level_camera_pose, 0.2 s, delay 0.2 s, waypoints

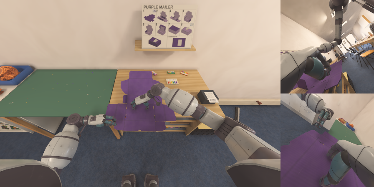R 0 716 438, -3 100 1, -100 -3 2, 85, tips 21 5 153, 29 111 155, 6 110 155. L -195 687 289, 74 67 10, -66 74 -8, 0, tips 21 -55 152, 31 -65 154, 6 -60 152. Base. Head 0 50. Camera 1544, 0 77 64, 100 0 0
R500679359497600501400497502085t500500500i500500500m500500500 L451672322574567510434574492000t500500500i500500500m500500500 B500500500 E500500

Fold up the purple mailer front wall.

R500684361497600491400497502085t500501500i500501500m500499500 L463679303577561518440579486000t504472486i497521490m501508496 E501500
